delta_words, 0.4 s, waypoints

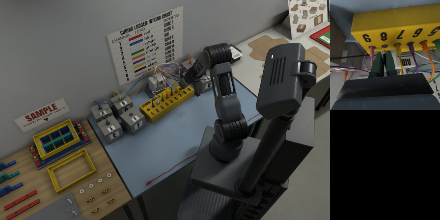R 63 1133 1087, -35 87 35, -70 1 -71, 10. Base. Camera 1242, -3 78 62, 100 4 0

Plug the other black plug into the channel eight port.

R left 1 down 11 tipleft 1 close 10 B500500500
